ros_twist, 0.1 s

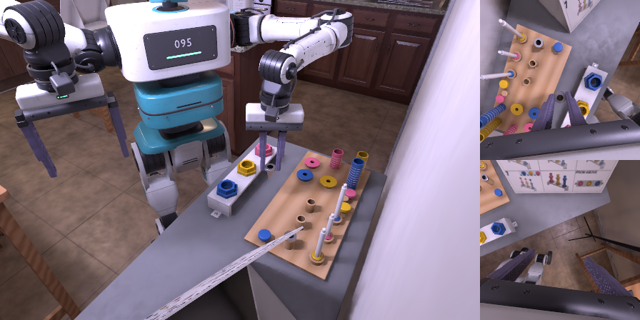R 393 -299 247, 0 0 -100, 0 -100 0, 128. L 464 101 133, 1 0 -100, -49 -87 -1, 29. Base. Camera 960 -245 626, -69 36 -62, 46 89 0

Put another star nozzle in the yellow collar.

right_twist: {linear: {x: 0.000, y: 0.000, z: 0.000}, angular: {x: 0.00, y: 0.00, z: 0.00}}
right_gripper: {position: 0.128}
left_twist: {linear: {x: -0.214, y: -0.031, z: 0.012}, angular: {x: 0.00, y: 0.00, z: 0.00}}
left_gripper: {position: 0.019}
cmd_vel: {linear: {x: 0.000, y: 0.000}, angular: {z: 0.00}}
